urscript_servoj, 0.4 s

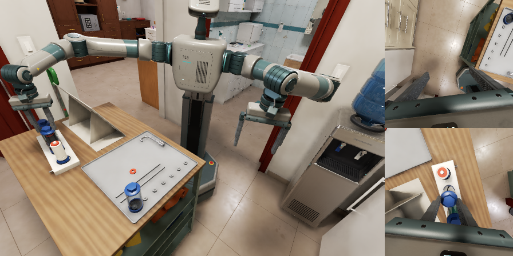R joints 101 63 -109 72 -82 82 151, 632 -590 179, 0 0 -100, 60 -80 0, 50. L joints 94 55 -78 103 -85 104 -131, 587 345 298, 0 0 -100, 0 -100 0, 128. Torso joints 755. Base. Camera 1125 201 727, -79 -15 -60, -24 97 8
servoj([1.7599, 1.0927, -1.9103, 1.2606, -1.4351, 1.4356, 2.6399]) # right
rq_move(156) # right
servoj([1.6328, 0.9528, -1.3630, 1.7913, -1.4782, 1.8132, -2.2875]) # left
rq_move(0) # left
set_torso([0.755])
set_base([0.000, 0.000, 0.0000])

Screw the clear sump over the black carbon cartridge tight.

servoj([1.7456, 1.0968, -1.8733, 1.2575, -1.4473, 1.4548, 2.0290]) # right
set_base([0.000, 0.000, 0.0001])
